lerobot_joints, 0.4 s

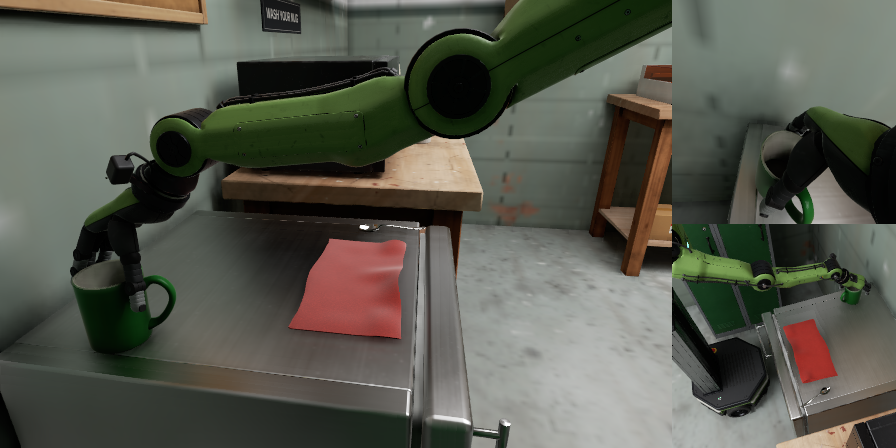R joints 54 0 30 -43 27, 763 -143 75, 11 27 -96, 93 -36 0, 96, tips 15 -12 123, 21 106 124, 4 106 125, -13 107 122. Torso joints 803. Camera 389 282 354, 18 -91 -37, -98 -19 -2
{"j1.pos": 53.7, "j2.pos": 0.1, "j3.pos": 29.7, "j4.pos": -43.0, "j5.pos": 26.9, "grip.pos": 100, "thumb_x.pos": 15.2, "thumb_y.pos": -12.2, "thumb_z.pos": 123.0, "index_x.pos": 21.5, "index_y.pos": 105.7, "index_z.pos": 124.0, "middle_x.pos": 4.1, "middle_y.pos": 106.4, "middle_z.pos": 125.1, "ring_x.pos": -12.7, "ring_y.pos": 106.6, "ring_z.pos": 122.0, "t1.pos": 803.4}

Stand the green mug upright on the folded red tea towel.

{"j1.pos": 53.7, "j2.pos": 0.1, "j3.pos": 29.8, "j4.pos": -43.1, "j5.pos": 26.9, "grip.pos": 100, "thumb_x.pos": 15.5, "thumb_y.pos": -11.9, "thumb_z.pos": 123.0, "index_x.pos": 21.4, "index_y.pos": 105.3, "index_z.pos": 123.6, "middle_x.pos": 4.2, "middle_y.pos": 106.8, "middle_z.pos": 125.2, "ring_x.pos": -12.8, "ring_y.pos": 106.7, "ring_z.pos": 122.0, "t1.pos": 798.3}
